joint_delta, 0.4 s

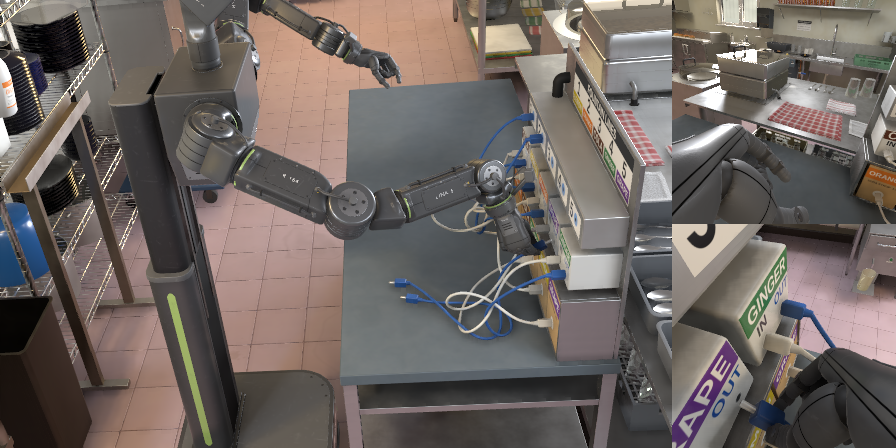R joints 61 18 -53 54 29 -76 136, 723 -199 184, 54 38 -75, 0 -89 -46, 4, tips 10 27 104, 14 50 105, 6 37 53, -8 36 47, -18 35 43. L joints 31 112 -51 134 32 -24 133, 446 365 332, 45 -54 -71, -76 -65 1, 15, tips 13 -20 104, 13 -59 105, 5 -36 63, -8 -34 55, -18 -33 50. Torso joints 814. Base. Camera 428 -1563 1178, -7 83 -55, 100 3 -9

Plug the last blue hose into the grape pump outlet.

R500499501489500509495496t507528488i505473485m500500500r500500500l501499501 L500500500500500500500499t501500500i500500500m500500500r500500500l500500500 B500500500
